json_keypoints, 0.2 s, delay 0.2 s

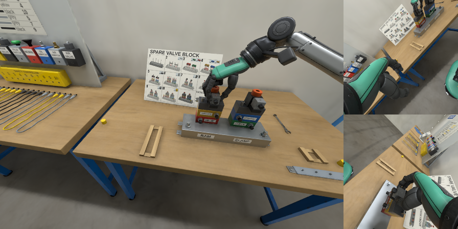R 529 -214 201, 3 2 -100, 26 97 2, 22, tips 15 30 124, 24 66 125, 6 66 125, -10 43 56, -22 42 51. L 268 330 302, -1 0 -100, -86 50 1, 55, tips 15 -12 124, 24 -81 125, 6 -82 126, -9 -40 66, -22 -39 59. Base. Camera 182 -10 429, 76 -10 -65, -11 -99 2
{"right": {"points": [525.6, -215.5, 320.9, 524.0, -233.8, 200.5, 534.7, -193.5, 201.5], "thumb": [15.3, 29.7, 123.6], "index": [23.7, 66.3, 124.9], "middle": [5.8, 66.5, 125.0], "ring": [-10.2, 43.0, 56.1], "little": [-21.9, 41.7, 50.7]}, "left": {"points": [268.8, 329.6, 422.2, 235.8, 348.5, 302.5, 300.1, 310.9, 302.0], "thumb": [14.9, -11.8, 124.2], "index": [23.6, -80.8, 125.1], "middle": [5.9, -81.7, 125.5], "ring": [-9.4, -39.8, 65.8], "little": [-21.6, -39.3, 59.1]}, "base": [0.0, 0.0, 0.000]}

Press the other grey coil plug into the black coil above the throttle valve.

{"right": {"points": [526.0, -219.5, 319.2, 526.0, -230.8, 199.0, 532.9, -204.9, 199.5], "thumb": [17.9, 63.1, 108.6], "index": [20.7, 48.3, 118.0], "middle": [5.6, 49.8, 117.8], "ring": [-10.6, 42.4, 55.7], "little": [-21.5, 41.7, 50.6]}, "left": {"points": [269.9, 329.1, 422.1, 236.8, 348.1, 302.4, 301.1, 310.5, 301.9], "thumb": [14.8, -11.4, 124.2], "index": [23.6, -81.4, 125.1], "middle": [6.0, -82.1, 125.5], "ring": [-9.4, -39.9, 65.3], "little": [-21.5, -39.3, 59.1]}}
